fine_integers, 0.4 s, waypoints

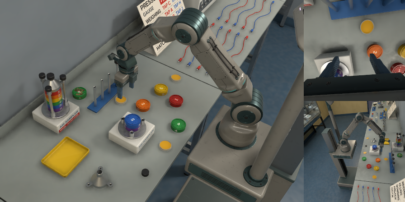R 569 39 152, -1 0 -100, -3 -100 0, 76. Base. Camera -51 996 1249, 32 -63 -71, -85 -52 8
56909,3860,15223,-31389,489,85,7617,0,0,0

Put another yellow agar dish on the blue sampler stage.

62491,-1343,12827,-31434,47,-49,7317,-1,2,4
